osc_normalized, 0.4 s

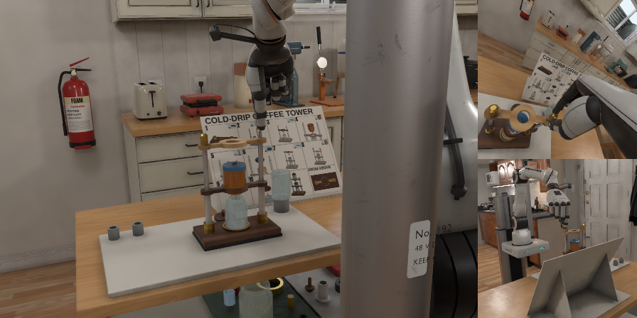R 703 -73 295, 2 -1 -100, 94 -34 2, 3, tips 22 48 176, 23 80 178, 9 64 90, -15 61 79, -31 59 73. Camera -254 313 466, 92 -31 -25, -33 -94 -4

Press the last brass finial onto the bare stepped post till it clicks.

[-0.004, -0.002, -0.088, -0.001, -0.008, 0.001, 1.00, 0.000, 0.000, 0.000, 0.000, 0.000, 0.000, 0.000, 0.000, 0.000, 0.000, 0.000, 0.000, 0.000, 0.000, 0.000]
